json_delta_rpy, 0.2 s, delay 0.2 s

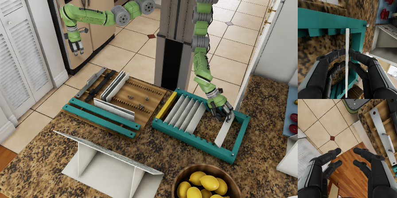R 433 -448 135, 0 0 -100, 53 85 0, 29, tips 18 -23 147, 18 23 147, -18 23 147, -18 -22 146. L 465 504 64, 9 67 -73, 5 73 68, 1, tips 18 8 146, 18 -10 146, -18 -9 147, -18 8 146. Base. Camera 1399 477 1053, -63 -28 -72, -44 90 3

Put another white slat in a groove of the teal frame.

{"right": {"position": {"x": 0.1, "y": 0.4, "z": 0.1}}, "left": {"position": {"x": 2.0, "y": 9.4, "z": -9.8}, "rotation": {"roll": -0.1, "pitch": 0.6, "yaw": 0.1}, "grip": 0.00}}
